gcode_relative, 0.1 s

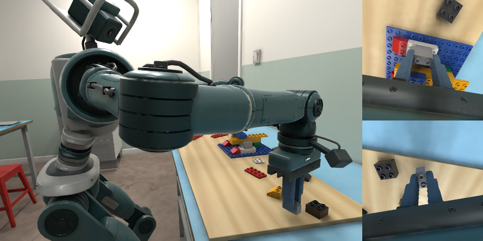R 403 -471 53, 0 0 -100, -98 -18 0, 15. L 582 -14 81, 0 0 -100, 98 -20 0, 31. Base. Camera 56 -759 325, 33 92 -21, 94 -35 -5

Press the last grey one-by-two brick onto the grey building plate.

T1 G91 G1 X0.0 Y0.3 Z0.2 A0.0 B0.0 C0.0 S0.0
T2 G91 G1 X0.0 Y0.0 Z0.0 A0.0 B0.0 C0.0 S1.4
